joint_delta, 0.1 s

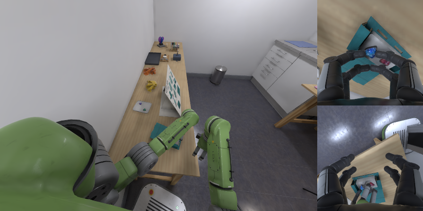R joints -17 -33 84 64 116 153 -36, 419 -94 97, 0 0 -100, -98 18 0, 72, tips 18 -44 146, 18 44 146, -18 44 147, -18 -44 147. L joints -24 -14 82 28 31 -126 108, 481 85 31, 0 26 -97, -75 -64 -17, 18, tips 18 17 131, 18 -17 131, -18 -6 130, -18 6 130. Torso joints 687. Base. Head 24 47. Camera 105 32 733, 62 28 -73, 41 -91 0

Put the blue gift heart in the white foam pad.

R500500500500500500500501t500499500i500500500m500501500r500500500 L498505499496501498503485t500498499i500504498m500502498r500498498 B500500500
